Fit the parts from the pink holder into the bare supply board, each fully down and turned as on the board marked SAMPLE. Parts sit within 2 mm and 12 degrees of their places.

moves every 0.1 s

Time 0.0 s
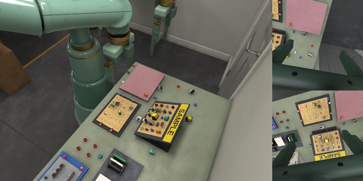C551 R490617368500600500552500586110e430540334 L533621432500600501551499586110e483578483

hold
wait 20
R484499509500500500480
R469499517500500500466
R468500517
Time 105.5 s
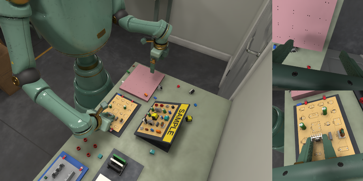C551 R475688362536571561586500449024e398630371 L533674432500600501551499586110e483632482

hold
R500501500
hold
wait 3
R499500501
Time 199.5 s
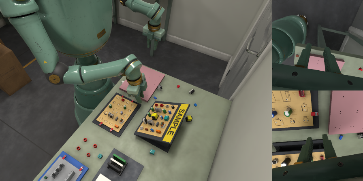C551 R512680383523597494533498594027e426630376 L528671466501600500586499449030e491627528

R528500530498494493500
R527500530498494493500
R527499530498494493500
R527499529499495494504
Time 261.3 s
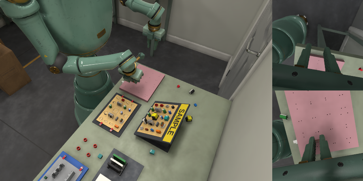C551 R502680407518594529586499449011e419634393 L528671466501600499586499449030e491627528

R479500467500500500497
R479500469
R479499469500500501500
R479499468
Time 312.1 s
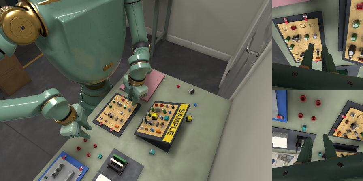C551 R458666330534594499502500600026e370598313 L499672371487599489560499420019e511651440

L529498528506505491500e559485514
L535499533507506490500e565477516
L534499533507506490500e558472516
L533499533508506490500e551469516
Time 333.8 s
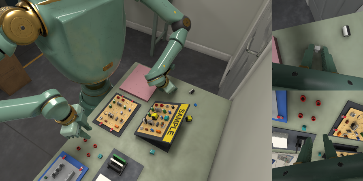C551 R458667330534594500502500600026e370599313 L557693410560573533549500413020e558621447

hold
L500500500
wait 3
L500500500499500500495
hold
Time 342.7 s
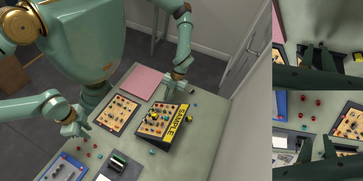C551 R458667330534594499502500600026e370599313 L543687381478591464586500449020e562618471

L501509492
hold
hold
L500500500
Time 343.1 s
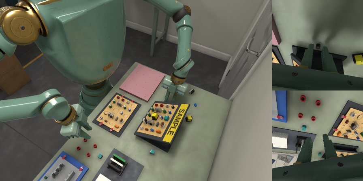C551 R458667330534594499502500600026e370599313 L544689379478591464586500449020e561619469

hold
L499501499
L499502498
L498504497500500500503
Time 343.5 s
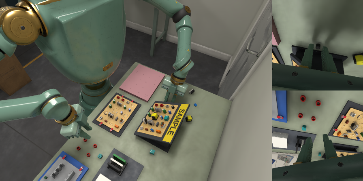C551 R458667330534594499502500600026e370599313 L544690379479591464586500449020e561620468

L498504496
L498504495500500500496
L498504496
L498503497
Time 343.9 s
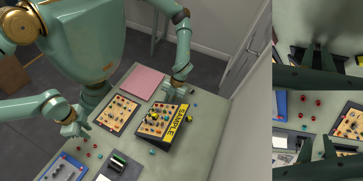C551 R458667330534594500502500600026e370599313 L543692377478591464586500449019e560621466

L499501499
hold
hold
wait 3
L500500500500500500495
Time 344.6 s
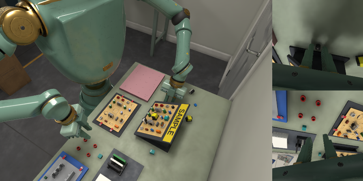C551 R458667330534594500502500600026e370599313 L543692376478591464586500449019e560621465

hold
L499500500500500500496
hold
L500499500500500500497
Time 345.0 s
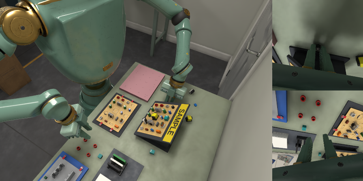C551 R458667330534594500502500600026e370599313 L542692376478591464586500449011e560622465

hold
L500500500500500500497
hold
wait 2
L502486508
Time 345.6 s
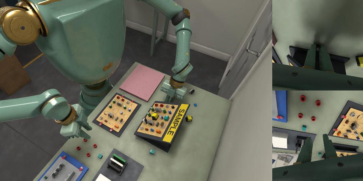C551 R458667330534594500502500600026e370599313 L543692376478591464586500449011e560622465

L503474515500499499500
L495479514500493499500
L484491510500487500500
L479497508500485501500
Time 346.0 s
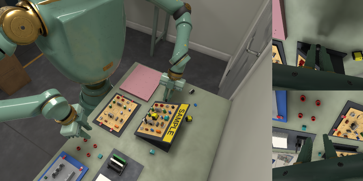C551 R458667330534594499502500600026e370599313 L540685382483591462591499458011e561618472

L479497508500484501500
L480497508500484500500
L479498507500484500500
L478498507500484500500
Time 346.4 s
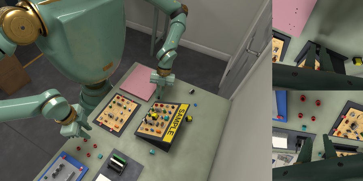C551 R458667330534594500502500600026e370599313 L531684385492591459598500481011e558622475

L478498507500485500500
L478499501500485500500
L478499494500485500500
L478499491500485500500
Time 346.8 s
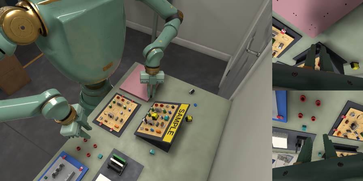C551 R458667330534594499502500600026e370599313 L521683385502591458600500504011e553629473

L477499491500485500500
L478500491500484500500
L478500491500484500500
L477499491500485500500
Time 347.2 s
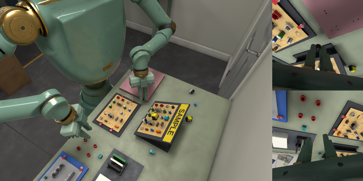C551 R458667330534594499502500600026e370599313 L512683381512591459596500528011e544639465

L477499492500485500500
L476499492500485500500
L478501493500486500500
L486510496500492500500e483509490
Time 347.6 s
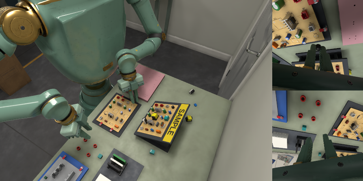C551 R458667330534594499502500600026e370599313 L502683378520591463587500549011e530647458

L495518499e498501497
L500513500500500500500
hold
hold
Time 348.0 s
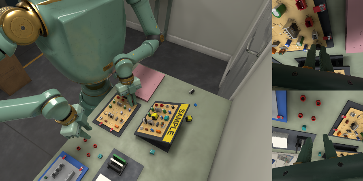C551 R458666330534594499502500600026e370599313 L501688377521591464586500551011e529648457

L500500500
hold
hold
L500500500
L501501500
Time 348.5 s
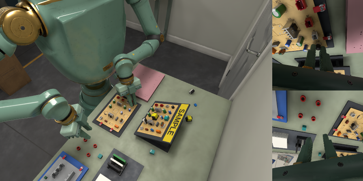C551 R458667330534594500502500600026e370599313 L501688377521591464586500550011e529648457

L501502500
hold
L500501500
hold
L500502500
hold
L500503500
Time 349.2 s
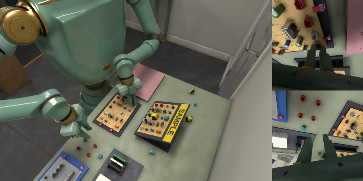C551 R458667330534594499502500600026e370599313 L501689377521591464586500550011e530648457

hold
hold
L500503501
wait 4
L499503502
hold
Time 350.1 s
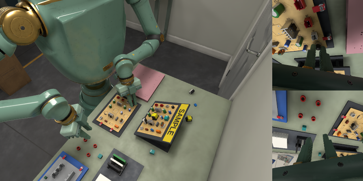C551 R458667330534594500502500600026e370599313 L501689377522590463586500550011e530648457

L499504502
hold
hold
L499504502
L498504503
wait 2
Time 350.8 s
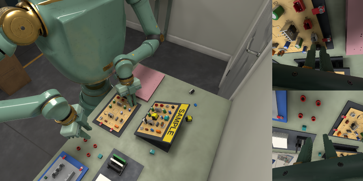C551 R458667330534594500502500600026e370599313 L501690378522590463586500551011e530648458

hold
hold
L499501501
L499501500
L499501500
L499502500
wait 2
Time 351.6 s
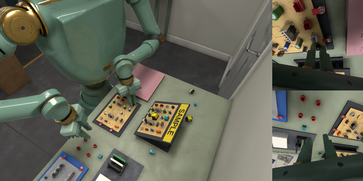C551 R458667330534594499502500600026e370599313 L501690377522591464586500551011e529648458

L499501501500500500504
L499500501
hold
hold
hold
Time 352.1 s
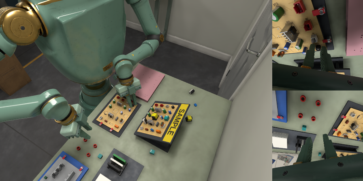C551 R458667330534594500502500600026e370599313 L500690378522591464586500550015e529648458

L500499500e494503503
Le481509510
Le470513515
Le465513515
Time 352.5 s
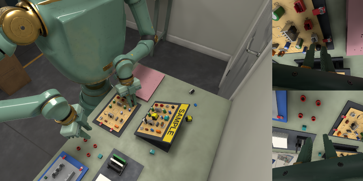C551 R458666330534594500502500600026e370599313 L501690378521591464586500550015e522651461

Le464512513
Le462510511
R503500499500498500500 L500496501e465507509
R513501497500492499500 L498486505e473503506
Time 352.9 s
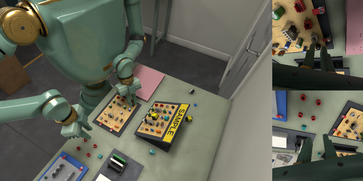C551 R459667330534594501499500600026e370599313 L500688378521591464586500550015e507655466

R522503495500487499500 L501479509501502500505e482502506
R526503493501485499500 L513483513503508501500e501499509
R526501493501485498500 L525490517505513501500
R526501493500485498500 L530492519506516501500
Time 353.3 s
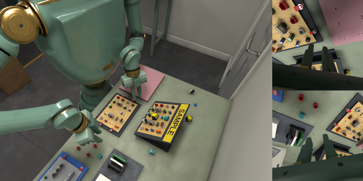C551 R470668327535593510476499597026e378607312 L507682384515593466593499538020e506655471

R526502494500485499500 L531491520506517501500
R526502493500485498500 L531491519506516501500
R526502493501485498500 L530492519506516501500
R525502493501485499500 L531492520506516501500e536486512
